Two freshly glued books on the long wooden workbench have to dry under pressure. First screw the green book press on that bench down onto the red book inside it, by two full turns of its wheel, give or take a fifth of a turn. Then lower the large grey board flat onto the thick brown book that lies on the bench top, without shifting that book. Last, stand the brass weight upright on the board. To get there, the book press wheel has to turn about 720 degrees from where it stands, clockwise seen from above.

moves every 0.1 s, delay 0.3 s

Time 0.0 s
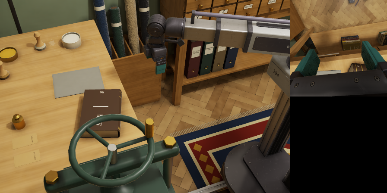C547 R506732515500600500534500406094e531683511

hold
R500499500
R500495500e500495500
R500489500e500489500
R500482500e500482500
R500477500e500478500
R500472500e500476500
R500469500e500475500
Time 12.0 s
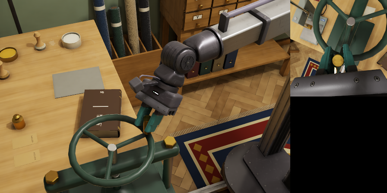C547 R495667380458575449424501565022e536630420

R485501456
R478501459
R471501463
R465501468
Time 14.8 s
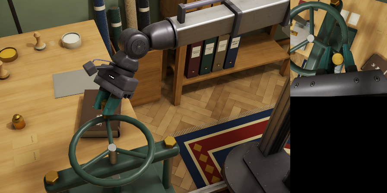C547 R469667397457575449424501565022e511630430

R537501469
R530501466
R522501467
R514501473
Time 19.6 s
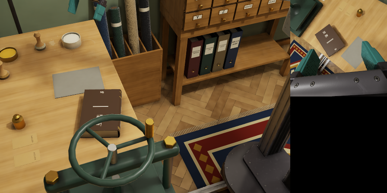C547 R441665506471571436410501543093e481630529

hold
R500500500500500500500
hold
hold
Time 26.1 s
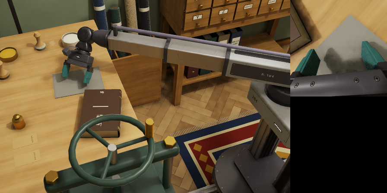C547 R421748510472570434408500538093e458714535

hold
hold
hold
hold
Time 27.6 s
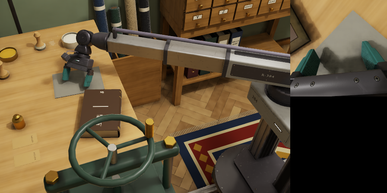C547 R421751508475576440408500538093e458714531

hold
R500502500502500499500
hold
R500502500502500499500
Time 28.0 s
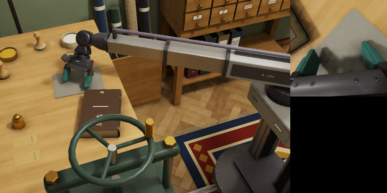C547 R422752508476577441408500538093e458714530

R500502501
R500500500500500500500
hold
R500500500499500500500
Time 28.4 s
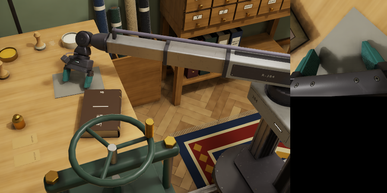C547 R422752508476579443408500538093e457714530

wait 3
R500501501501501500500
R501501503501503500500
R503501506501506500500
R505501508500510500500
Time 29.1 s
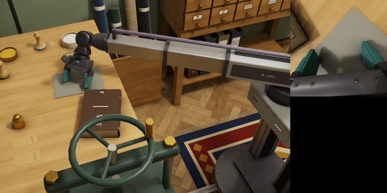C547 R422752508476578442408500538094e458714530

R507501510500512500500
R508501511500514500500
R508501513500515500500
R509501513500516500500
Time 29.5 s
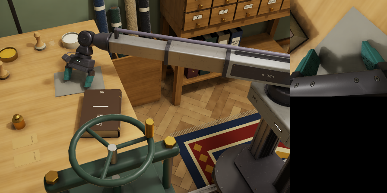C547 R423752510472579445411500545093e460714530

R509501513501516500500
R509501513501515499500
R509501514500515499500
R509501514500515500500
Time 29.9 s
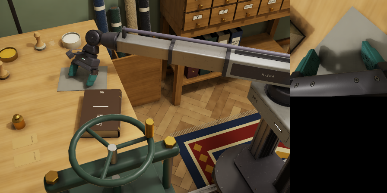C547 R426752514462578451421500561093e468714531

R509501514500515500500
R509501514500515500500
R509501514500515500500
R509501514500516500500
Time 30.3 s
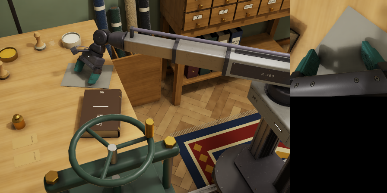C547 R429752519453579460435500576093e476714532

R509501515500516499500
R509501515500515499500
R510501515500515499500
R510501515500515499500
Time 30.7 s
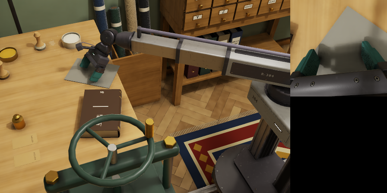C547 R433752524446578470452500587093e483714532

R510501515500516500500
R509501515500515500500
R510501515500515499500
R510501515500515499500
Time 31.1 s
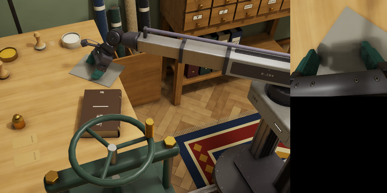C547 R437752530441579481470500595093e489714532

R510501515500516499500
R509501515500515500500
R508501513500513500500
R507501510500510500500
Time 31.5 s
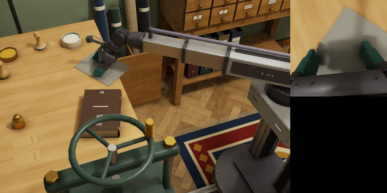C547 R441752536439579493490500599093e494714531

R504501506500506499500
hold
hold
R503495501501499505500
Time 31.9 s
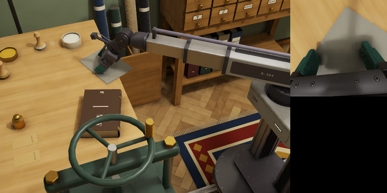C547 R444752540438578504507500600093e498714530

R507490501502495509460
R513489501504486509460
R516492503507476507460
R516494505509469506500
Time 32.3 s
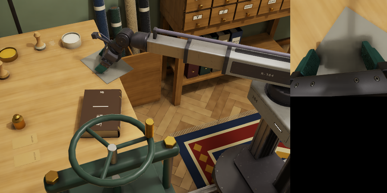C547 R445752541437577505508500600093e499714530

R516493505510467506460
R515491504510467509460
R514489505510467512460
R512486506510469516462
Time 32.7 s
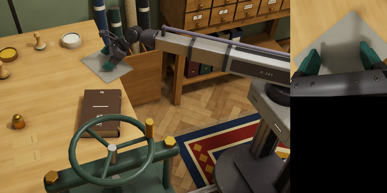C547 R450749542429570493481491598082e508714536

R511483506510471519500
R510480506511473521500
R510478508512474523500
R510477509512476525500
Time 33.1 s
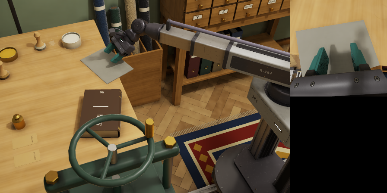C547 R456745544427562471444472578046e514714547

R511475510512479527500
R511473511513482529500
R511472512513483530500
R511472514513486531500
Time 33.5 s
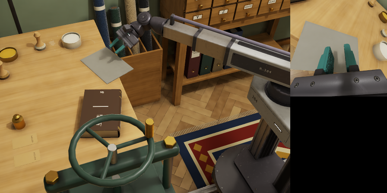C547 R460737547424546453435442549026e518714557

R511472515513488531500
R512472516513491531500
R511473516512492530500
R509478513510495524500
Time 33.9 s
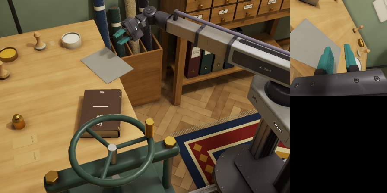C547 R465726552422524442456413522026e523714565

R507484509507497518500
R504491505
hold
hold
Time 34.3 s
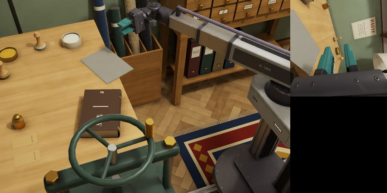C547 R469716557423505436492400503026e526714573

R500500499500500500500
hold
R500501500
R500505500e499506500
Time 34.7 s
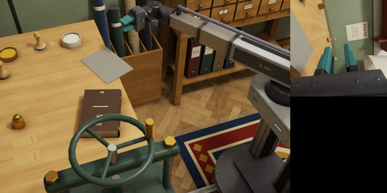C547 R470714559424500435500400500026e527714574

R500512500e499513500
R500520500e499520500
R499525500e499523500
R500530500e499525500
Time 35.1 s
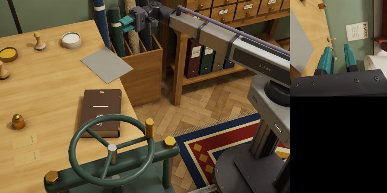C547 R470715559424500435500400500026e527715574

R500531500e500525500
R500529500e500524500
R500528500e500524500
R500527500e500524500
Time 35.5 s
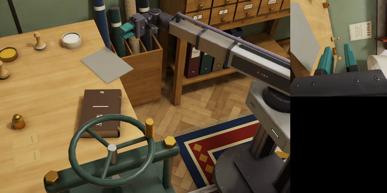C547 R470725559424501435499400499026e527723574

R500528500e500524500
R500527500e500524500
R500527500e500524500
R500527500e500524500
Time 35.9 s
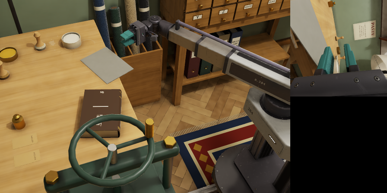C547 R470736559424502435499400499026e527733574

R500528500e500524500
R500527500e500524500
R500525500e500524500
R500521500e500524500
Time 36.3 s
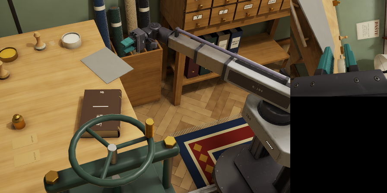C547 R470746559424502435499400499026e527743574

R500515500e500518500
Re500509500
R500501500
hold
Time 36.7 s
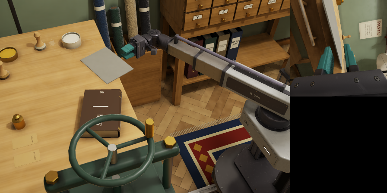C547 R470755559424500435500400500026e527753574

hold
hold
R493500494
R485500488
R481500484
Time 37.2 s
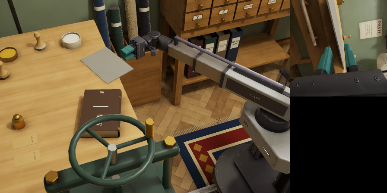C547 R470755559424500435500400500026e527755574

R482500486
R489500491
R496500496
R500500499
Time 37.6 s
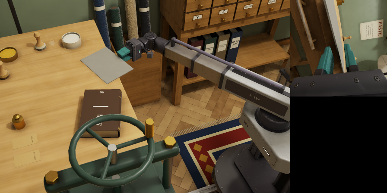C547 R465755554424500435500400500026e523755571

R500500500500500500474
hold
R500500500
hold
hold
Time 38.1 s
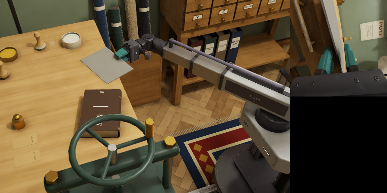C547 R463755552424500435500400500026e520755569

hold
hold
hold
hold
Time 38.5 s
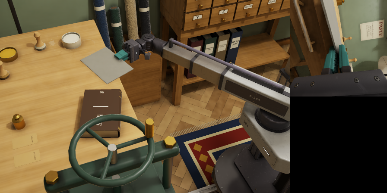C547 R463755552424500435500400500003e520755569

hold
R500498500
R500491500e499492500
R500482500e499483500
R500474500e499477500
R500470500e499475500
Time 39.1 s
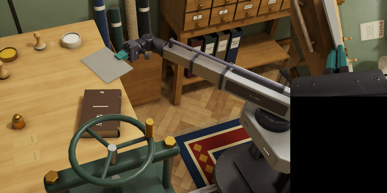C547 R463755552424500435500400500002e520755569

R500470500e500476500
R500473500e500476500
R500480500e500479500
hold
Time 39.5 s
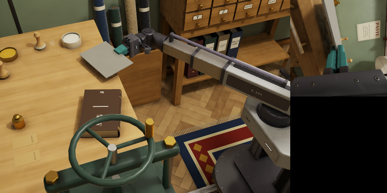C547 R463746552424499435500400501002e520747569

hold
hold
hold
hold
